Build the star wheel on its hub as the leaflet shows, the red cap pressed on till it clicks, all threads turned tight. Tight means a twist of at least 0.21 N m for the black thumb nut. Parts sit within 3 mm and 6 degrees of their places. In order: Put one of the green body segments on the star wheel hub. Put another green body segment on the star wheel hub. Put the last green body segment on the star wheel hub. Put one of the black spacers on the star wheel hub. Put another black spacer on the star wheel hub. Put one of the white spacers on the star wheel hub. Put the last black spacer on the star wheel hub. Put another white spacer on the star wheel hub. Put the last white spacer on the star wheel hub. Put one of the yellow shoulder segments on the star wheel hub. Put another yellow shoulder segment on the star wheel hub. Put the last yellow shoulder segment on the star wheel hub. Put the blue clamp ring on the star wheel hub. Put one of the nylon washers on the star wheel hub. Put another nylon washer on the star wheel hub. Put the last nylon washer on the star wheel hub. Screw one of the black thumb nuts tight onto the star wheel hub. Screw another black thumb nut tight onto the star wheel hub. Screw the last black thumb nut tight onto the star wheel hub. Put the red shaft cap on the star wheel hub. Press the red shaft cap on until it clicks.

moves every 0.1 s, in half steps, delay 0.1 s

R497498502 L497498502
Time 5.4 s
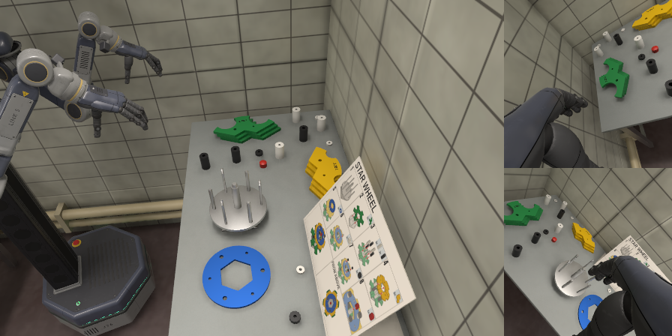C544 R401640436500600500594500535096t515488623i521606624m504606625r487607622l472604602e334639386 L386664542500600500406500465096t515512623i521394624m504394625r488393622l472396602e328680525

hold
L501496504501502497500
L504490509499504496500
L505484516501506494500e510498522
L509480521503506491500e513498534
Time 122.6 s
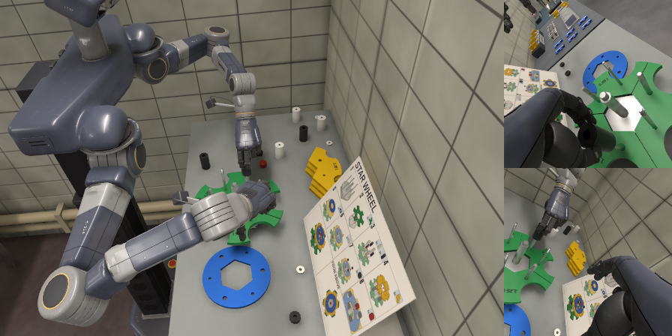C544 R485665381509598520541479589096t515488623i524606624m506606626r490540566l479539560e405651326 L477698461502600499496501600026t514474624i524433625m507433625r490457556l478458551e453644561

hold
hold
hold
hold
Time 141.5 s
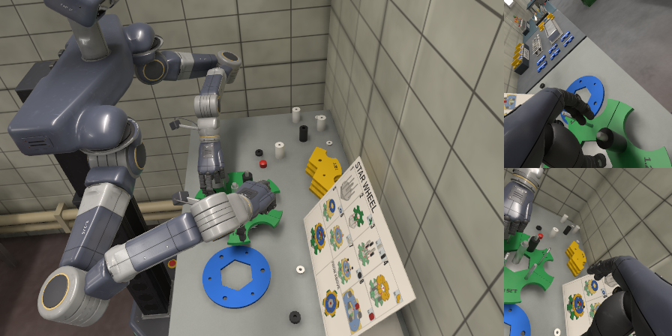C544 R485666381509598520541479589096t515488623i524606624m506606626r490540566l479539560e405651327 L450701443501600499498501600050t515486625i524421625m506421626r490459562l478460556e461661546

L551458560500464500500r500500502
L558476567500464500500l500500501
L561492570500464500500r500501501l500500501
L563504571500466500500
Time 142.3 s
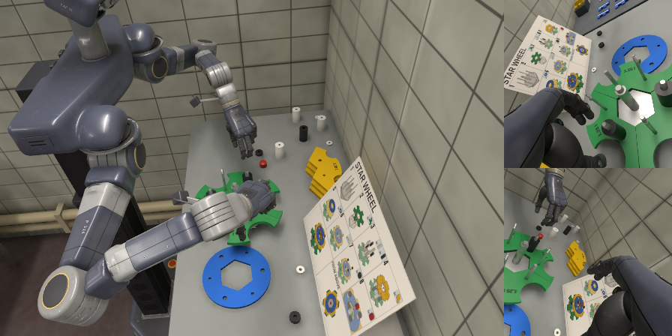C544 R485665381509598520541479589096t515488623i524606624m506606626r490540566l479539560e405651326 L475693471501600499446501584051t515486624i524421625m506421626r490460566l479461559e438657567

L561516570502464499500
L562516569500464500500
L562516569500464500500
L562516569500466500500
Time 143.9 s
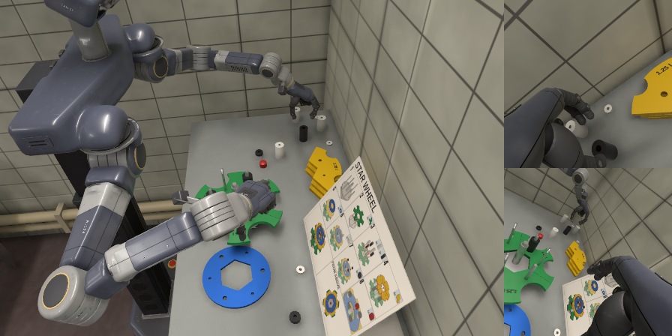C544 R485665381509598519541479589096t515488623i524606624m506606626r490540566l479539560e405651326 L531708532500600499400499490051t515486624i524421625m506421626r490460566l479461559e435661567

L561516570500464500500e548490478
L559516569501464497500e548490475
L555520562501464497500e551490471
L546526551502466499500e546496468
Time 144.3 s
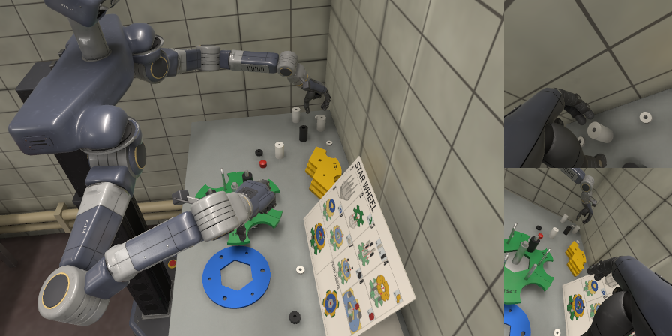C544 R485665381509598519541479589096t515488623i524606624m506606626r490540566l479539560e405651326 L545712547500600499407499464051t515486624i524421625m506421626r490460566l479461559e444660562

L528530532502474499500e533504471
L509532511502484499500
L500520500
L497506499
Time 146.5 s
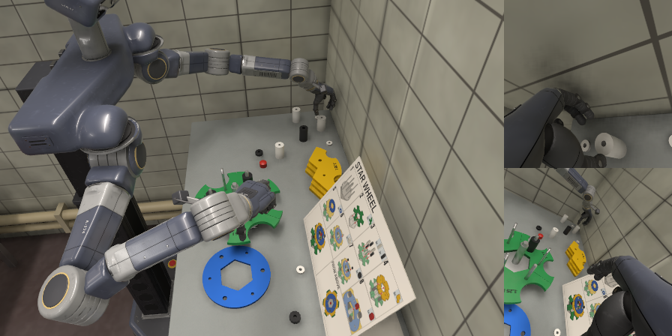C544 R485665381509598519541479589096t515488623i524606624m506606626r490540566l479539560e405651327 L552720555500600500416500446051t515486624i524421625m506421626r490460566l479461559e451661556

L492534498t500495500i500505500m500506500
L492540498t500495500
L493538497497500499500t500495500i500505500m500506500
L496530498t500496500i500505500m500506500
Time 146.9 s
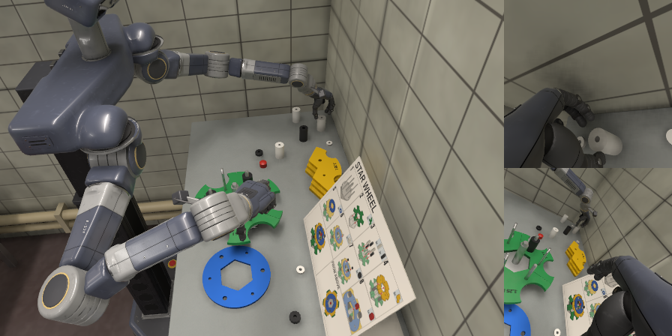C544 R485665381509598520541479589096t515488623i524606624m506606626r490540566l479539560e405651327 L551726555500600500416500446042t515482625i524425625m506425626r490460566l479461559e451664555

L497522499t500496500i500505500m500506500
L498512501t500496500i500505500m500506500
Lt500495500i500505500m500506500
Lt500495500i500505500m500506500
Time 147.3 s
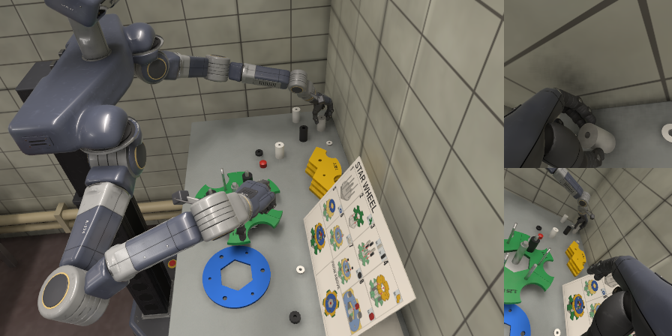C544 R485665381509598519541479589096t515488623i524606624m506606626r490540566l479539560e405651327 L551731554500600499416500446031t515478625i524431625m506432626r490460566l479461559e451666553

Lt499500500i500505500m500501499
Lt500498500i500501500m500503499
Lt500489498i499503499m500506498r500500499l500500499
Lt501480495i499506498m500509497r500500497l500500497
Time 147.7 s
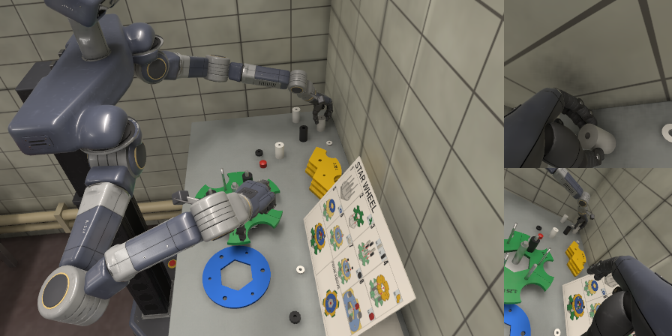C544 R485665381509598520541479589096t515488623i524606624m506606626r490540566l479539560e405651327 L551731554500600499416500446029t515478625i524435626m506434626r490460566l479461559e451666553

Lt501482495l501500497
L497494499t501482495i499508498m500510496r500500497l501499497
L497488499r500500497l501499497
L498478501m500511496r500500497e503486508
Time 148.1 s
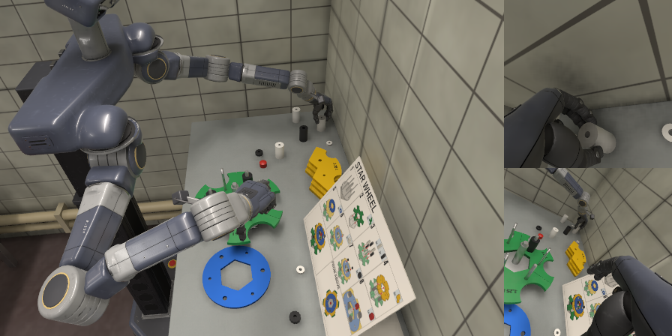C544 R485665381509598520541479589096t515488623i524606624m506606626r490540566l479539560e405651327 L551731554500600499416500446026t515475624i524434625m506435626r490460563l479461556e451666553

L496464498t501482495r500500497l500500498
L488442486502508499500i499509497r500500497l500500498
L478428467500516500500t502479494i498510497m499512495l500499498
L467432445500518500500t502477494i498511497m499513495r500499498
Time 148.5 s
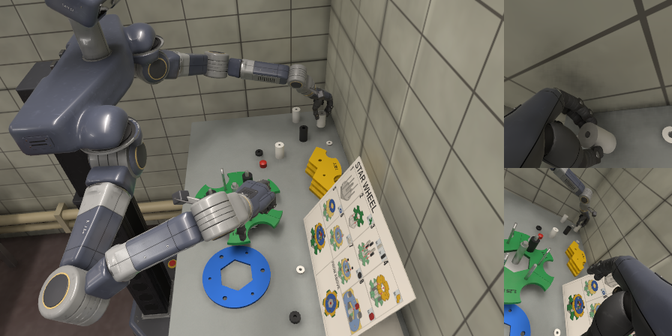C544 R485665381509598519541479589096t515488623i524606624m506606626r490540566l479539560e405651326 L550723553500600500414500448025t515475624i524435625m507435626r490460559l479460553e449663557

L457442428500520500500t502477493l500499499e481484522
L451454418500520500500r499499498l500499499
L447460413498520501500
L448466410499520503500
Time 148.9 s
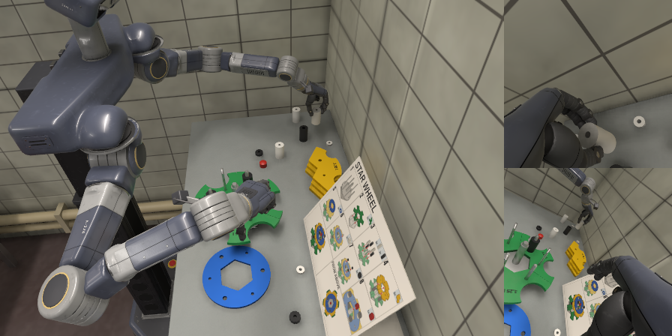C544 R485665381509598519541479589096t515488623i524606624m506606626r490540566l479539560e405651327 L541710538501600500408501461025t516475624i524435625m506436626r490459557l479459552e444661562

L446470411501520502500r500498499e499496503
L446472411500520500500e503494501
L446472411498520501500e508496497
L448472410498520501500e516496492
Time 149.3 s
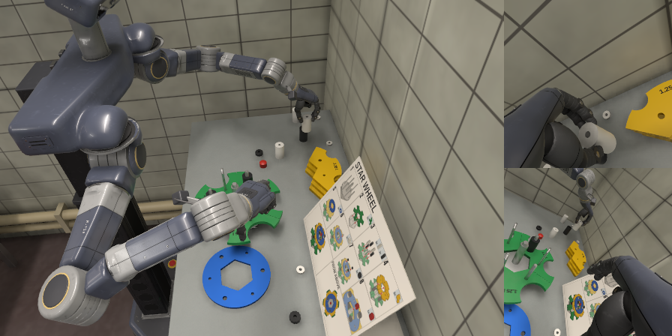C544 R485665381509598520541479589096t515488623i524606624m506606626r490540566l479539560e405651326 L530703519501600500403501475025t516475624i524435625m506436626r490457556l478459551e443660563

L448470410498520501500e521494488
L446470411500520500500e526492485
L446472411500520500500e531492482
L447472413498520501500e537492473
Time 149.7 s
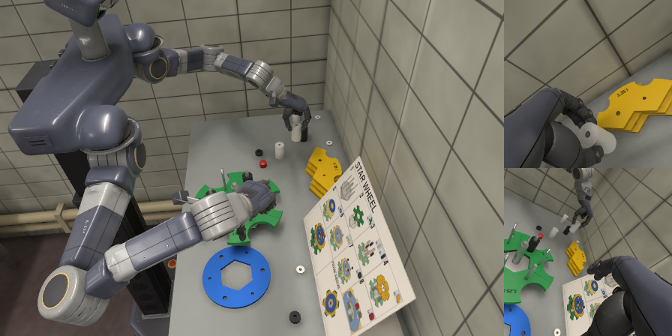C544 R485665381509598519541479589096t515488623i524606624m506606626r490540566l479539560e405651326 L519697499501600500400500490025t516475624i524435625m506436626r490457556l478459551e447659560

L447470413498520501500e543490467
L446470411500520500500e549488461
L446472411500518500500e551488454
L447472413500518500500e551486447
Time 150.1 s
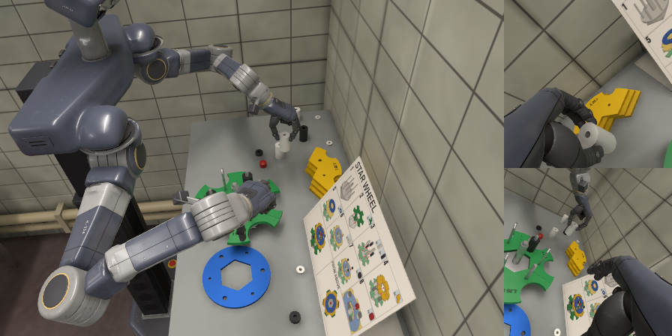C544 R485665381509598519541479589096t515488623i524606624m506606626r490540566l479539560e405651326 L508691479500600500400500506025t516475624i524435626m506436626r490457556l478459551e456657554

L447470413500520500500e551488443
L446470411498520501500e551484433
L447474413498520501500e548482428
L451480422500520500500e540484433
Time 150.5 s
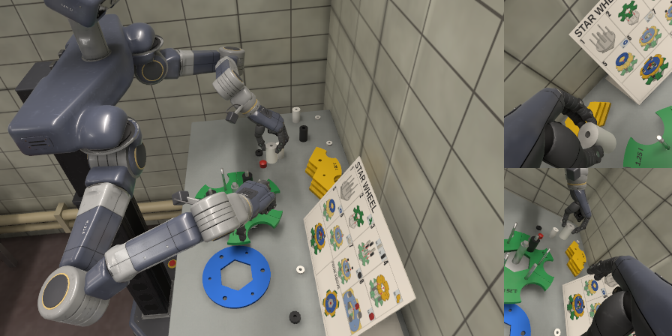C544 R485666381509598520541479589096t515488623i524606624m506606626r490540566l479539560e405651326 L496685459500600500402500520025t516475624i524435626m506436626r490457556l478459551e467654541

L459490434500518500500e529492442
L474510460500514500500t500477493e512504468
L487526484498508501500e497514492
L496520501498504501500
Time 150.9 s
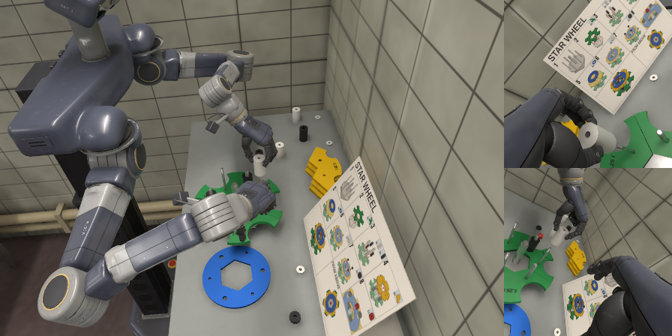C544 R485666380509598520541479589096t515488623i524606624m506606626r490540566l479539560e405651326 L488684444500600500405500533025t516475624i524435626m506436626r490457556l478459551e474652529

L498508504
hold
hold
hold
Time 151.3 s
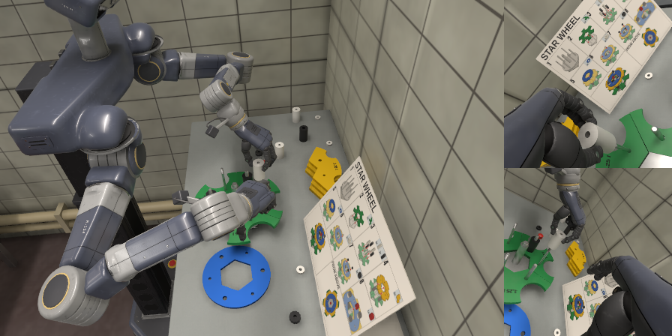C544 R485665381509598519541479589096t515488623i524606624m506606626r490540566l479539560e405651326 L488687444500600500406500534025t515475624i524435625m506435626r490457556l478459551e473654530

hold
hold
hold
hold
hold
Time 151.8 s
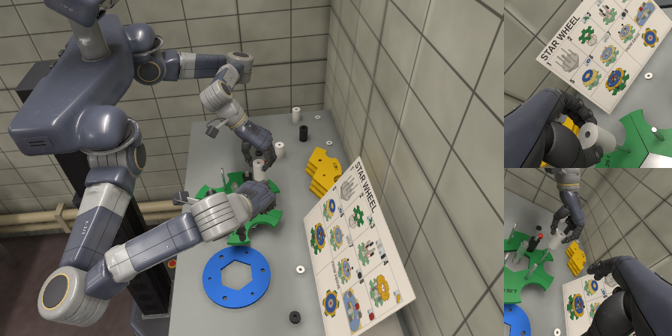C544 R485665381509598520541479589096t515488623i524606624m506606626r490540566l479539560e405651326 L488687444500600500406500534025t515475624i524435625m506435626r490457556l478459551e473654530

hold
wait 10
L498508504499500498500
L496518505498500497500
L496520505
